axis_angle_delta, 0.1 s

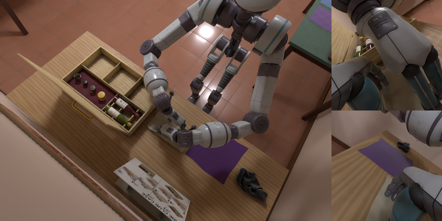R 662 15 860, 0 0 -100, 1 100 0, 65, tips 22 15 153, 30 100 155, 6 100 155. L 756 14 861, 0 0 -100, 1 100 0, 65, tips 21 -15 153, 30 -101 154, 6 -100 154. Base. Camera 1156 166 2197, -36 -18 -91, -59 80 8

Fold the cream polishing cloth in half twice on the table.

right position: 0.0 0.0 -1.2; thumb: 0.0 0.0 0.0; index: 0.0 0.0 0.0
left position: -0.1 -0.3 -1.3; gripper: 6.5; thumb: 0.0 0.0 0.0; index: 0.0 0.0 0.0; middle: 0.0 0.0 0.0
base: 0.0 0.0 0.0
